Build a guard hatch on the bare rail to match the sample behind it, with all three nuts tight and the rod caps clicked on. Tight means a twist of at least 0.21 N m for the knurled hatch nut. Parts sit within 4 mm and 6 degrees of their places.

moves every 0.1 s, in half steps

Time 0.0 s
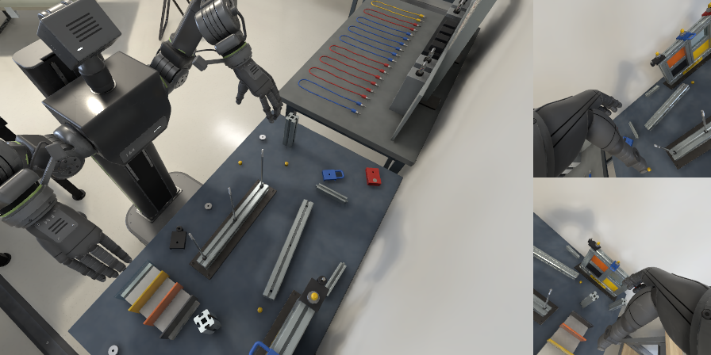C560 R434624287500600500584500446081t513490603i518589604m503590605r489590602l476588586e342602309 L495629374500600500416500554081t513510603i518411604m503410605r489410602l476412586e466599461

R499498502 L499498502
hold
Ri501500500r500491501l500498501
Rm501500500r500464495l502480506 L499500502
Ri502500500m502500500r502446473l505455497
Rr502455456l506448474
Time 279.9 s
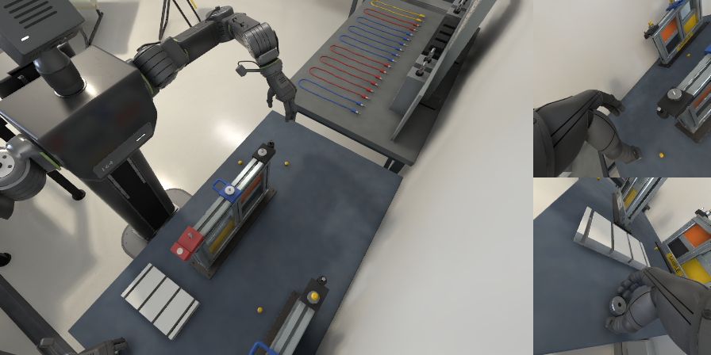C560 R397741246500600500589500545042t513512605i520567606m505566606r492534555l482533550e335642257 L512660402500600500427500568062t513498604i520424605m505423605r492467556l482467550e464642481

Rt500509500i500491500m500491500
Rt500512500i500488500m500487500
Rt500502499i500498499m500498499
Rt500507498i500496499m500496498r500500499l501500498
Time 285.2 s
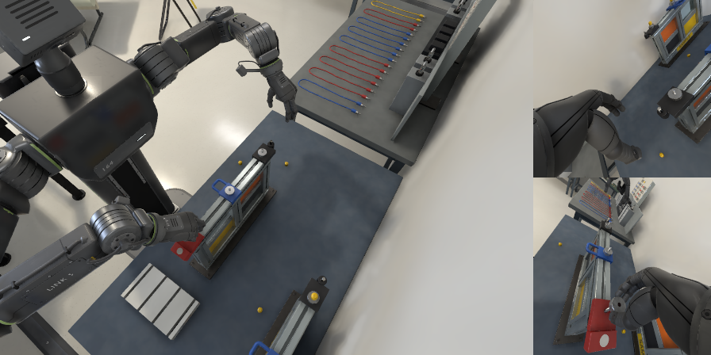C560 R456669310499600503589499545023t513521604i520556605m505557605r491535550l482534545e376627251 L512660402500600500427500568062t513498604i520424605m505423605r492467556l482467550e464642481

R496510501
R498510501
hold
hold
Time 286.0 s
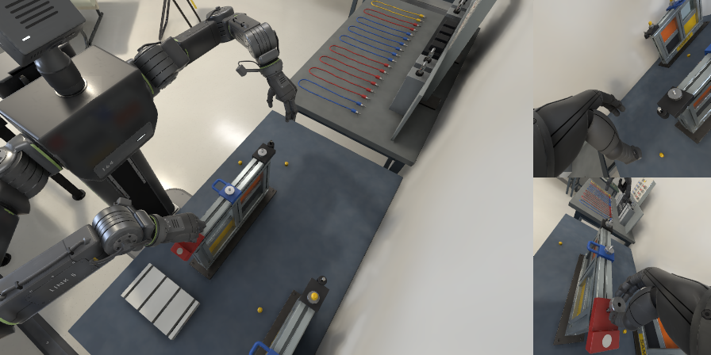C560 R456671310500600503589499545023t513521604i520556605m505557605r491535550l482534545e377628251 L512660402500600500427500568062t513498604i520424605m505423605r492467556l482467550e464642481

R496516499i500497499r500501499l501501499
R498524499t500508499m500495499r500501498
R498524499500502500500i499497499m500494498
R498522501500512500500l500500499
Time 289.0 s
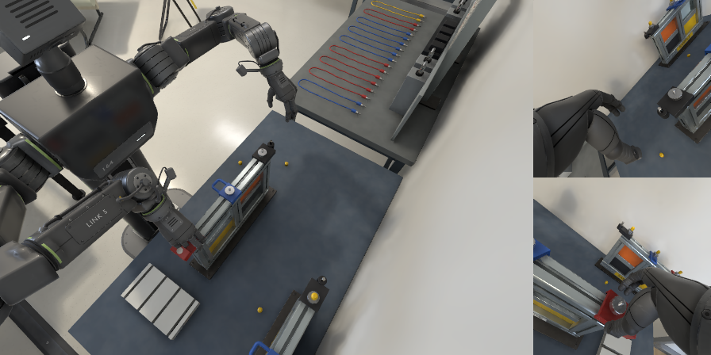C560 R456677310503600502579499438054t512506605i520572605m505573605r492534554l482532548e398609262 L512660402500600500427500568062t513498604i520424605m505423605r492467556l482467550e464642481

R499500498l500500501
R513500488497500503500l500500501e505486509
R527502478495498505500e508476514
R538500487495496504500e516486514
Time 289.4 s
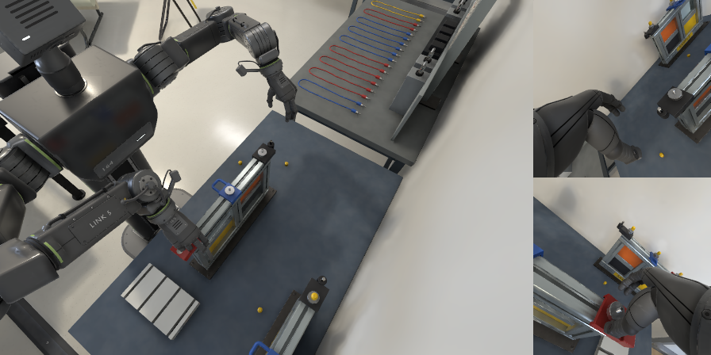C560 R459677308500600501579500439055t512505605i520573605m505573605r492534555l482532549e399607263 L512660402500600500427500568062t513498604i520424605m505423605r492467556l482467550e464642481

R540498501498492501500l500501501e522500512
R540498501500488500500
R537498490500488500500t503508501
R523500473499488498500t501510500
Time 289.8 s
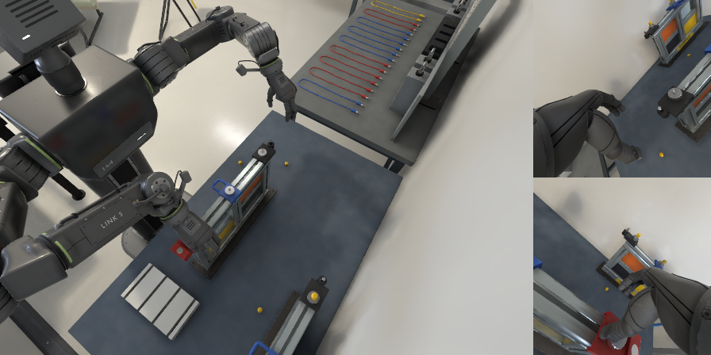C560 R466677308499600500583500444060t516500604i520573605m505573605r492534555l482533550e402607264 L512660402500600500427500568062t513498604i520424605m505423605r492467556l482467550e464642481

R506500463499488498500t498511500
R485500461499486498500t496510500
R469500469499486498500t493505500
R459500489500486500500t492501500
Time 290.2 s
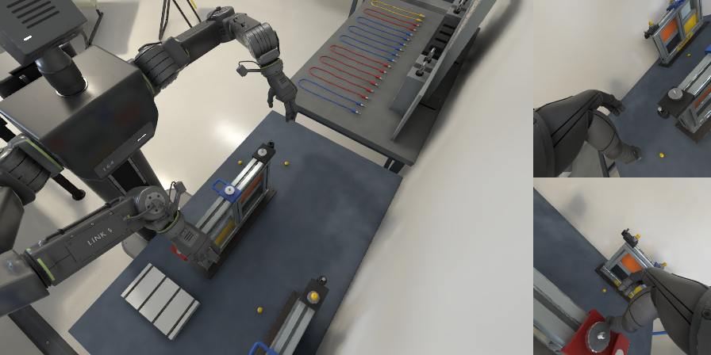C560 R464677302500600500587500451047t514513604i520573605m505573605r492534555l482533550e395609260 L512660402500600500427500568062t513498604i520424605m505423605r492467556l482467550e464642481

R461498511500486500500t494497500
R475498530500486500500t497495500
R491500542500488500500t500494500
R508500543500488500500t503494500e532492516
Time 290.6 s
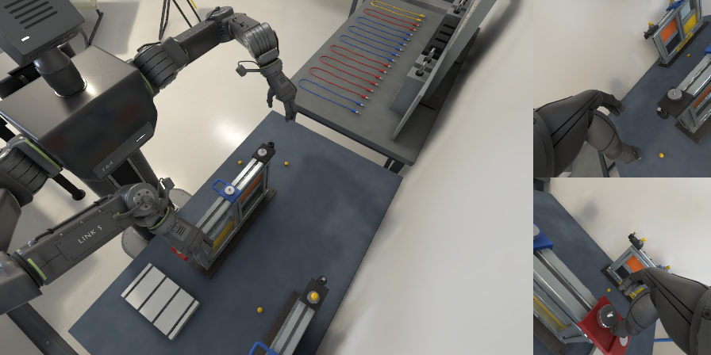C560 R460677306500600500591500458053t503508603i520573605m505573605r492534555l482533550e393609259 L512660402500600500427500568062t513498604i520424605m505423605r492467556l482467550e464642481

R523500539500488500500t508494501e538492518
R536498523500488500500t512499501e531496514
R541498505500488500500t514505501e519504507
R534500482500488500500t510510501e497506497
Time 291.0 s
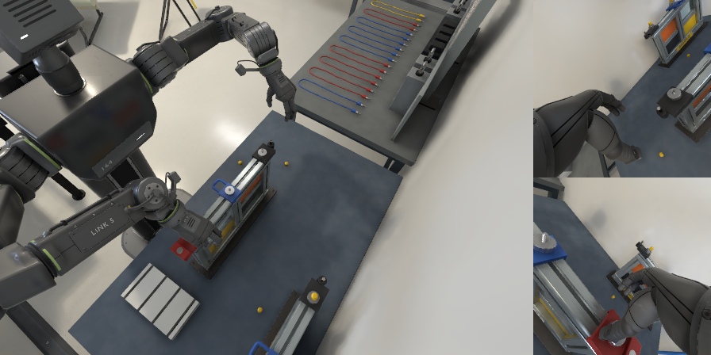C560 R466677310500600499594500466061t517500604i520573605m505573605r492534555l482533550e398608262 L512660402500600500427500568062t513498604i520424605m505423605r492467556l482467550e464642481

R519500465502488499500t503511500e478508488
R495500460501488498500t500508500e461508480
R475498463501488498500t496505500
R462500482499486498500
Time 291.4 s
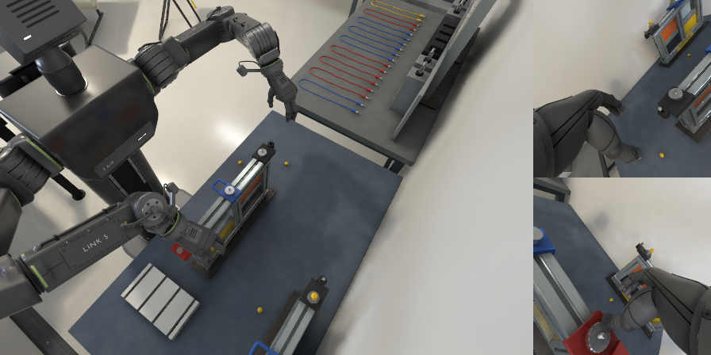C560 R466677304500600500596500473045t520515604i520573605m505573605r492534555l482533550e393610259 L512660402500600500427500568062t513498604i520424605m505423605r492467556l482467550e464642481

R459500501500486500500t492495501
R465502522500486500500t493490501
R475502538500488500500t495485501
R495502547500488500500t500484500
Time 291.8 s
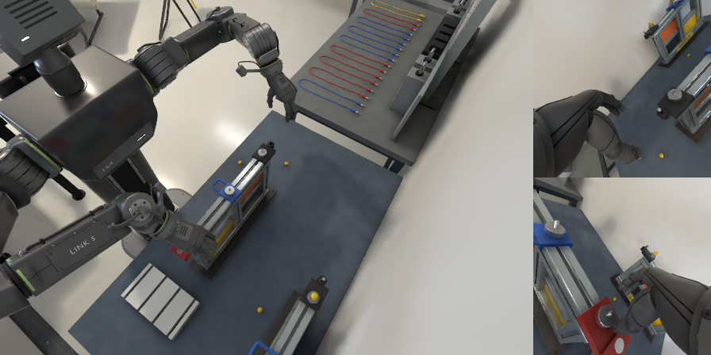C560 R461678307500600500598500481050t504510604i520573605m505573605r492534555l482533550e389610258 L512660401500600500427500568062t513498604i520424605m505423605r492467556l482467550e464642481

R511500547500488500500t506486500
R528498534500488500500t510493500
R537498514500488500500t511500501e527494513
R537500490500488500500t508505501
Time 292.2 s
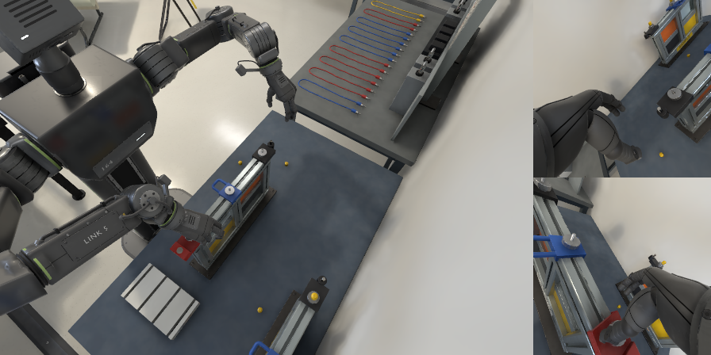C560 R465677313500600500599500489064t515496604i520573605m505573605r492534555l482533550e395610260 L512660402500600500427500568062t513498604i520424605m505423605r492467556l482467550e464642481

R525500472500488500500t503507501
R506500461502488499500t499509500
R486500458501486498500t495509500
R470500469499486498500t488508500
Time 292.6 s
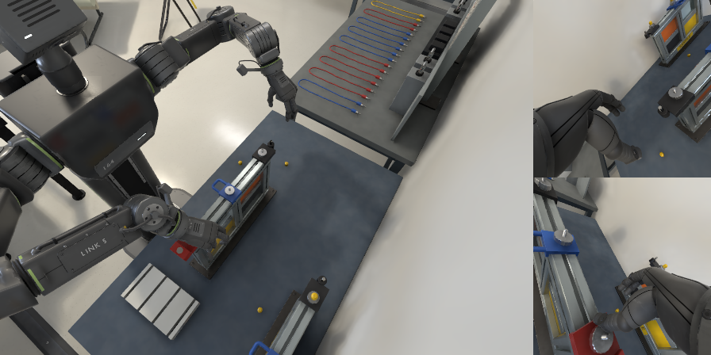C560 R467677308500600500600500496049t531511603i520573605m505573605r492534555l482533550e391610258 L512660403500600500427500568062t513498604i520424605m505423605r492467556l482467550e464642481

R462502482499486498500t482502501
R460504505500486500500t481492501
R462504527500486500500t485484502
R477504544500486500500t490478501e519492509
